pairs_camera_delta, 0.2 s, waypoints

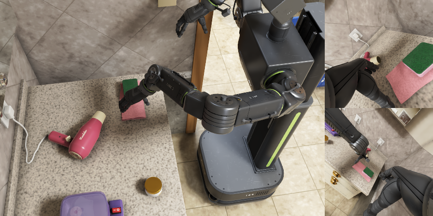R 111 -277 1210, 0 58 81, -99 12 -8, 81, tips 13 -10 103, 18 89 104, 3 90 105, -11 90 102, -24 88 86. L -107 -12 1280, -1 58 82, 99 -10 8, 81, tips 13 11 103, 18 -89 104, 3 -89 105, -10 -90 102, -23 -87 86. Camera 1128, 0 -58 -82

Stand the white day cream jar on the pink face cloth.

R: position x=+0 y=+0 z=+0 rotation rx=+0.1 ry=+0.0 rz=+0.0 | L: position x=+16 y=+55 z=-38 rotation rx=+0.0 ry=+0.2 rz=-0.7 thumb thumb_x=+0 thumb_y=+1 thumb_z=+0 index index_x=+0 index_y=+0 index_z=+0 middle middle_x=+0 middle_y=+0 middle_z=+0 ring ring_x=+0 ring_y=-1 ring_z=+0 little little_x=+0 little_y=-2 little_z=-1
